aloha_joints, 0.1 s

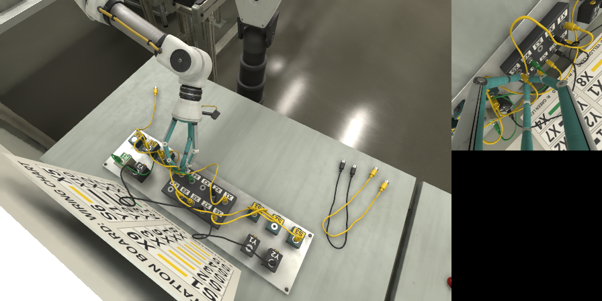R joints 95 26 -108 111 -141 68 -91, 608 13 83, 71 12 -70, 68 17 71, 15, tips 0 -22 199, 9 6 201, -7 5 200. Torso joints 393. Base. Camera 772 259 688, -40 -22 -89, -45 89 -2
[1.660, 0.458, -1.888, 1.945, -2.461, 1.193, -1.586, 0.08, 0.000, -0.022, 0.199, 0.009, 0.006, 0.201, -0.007, 0.005, 0.200, 0.393, 0.000, 0.000, 0.000]

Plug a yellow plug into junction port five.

[1.653, 0.460, -1.892, 1.943, -2.471, 1.189, -1.583, 0.00, 0.000, -0.021, 0.199, 0.000, 0.003, 0.198, 0.002, 0.003, 0.197, 0.393, 0.000, 0.000, 0.000]
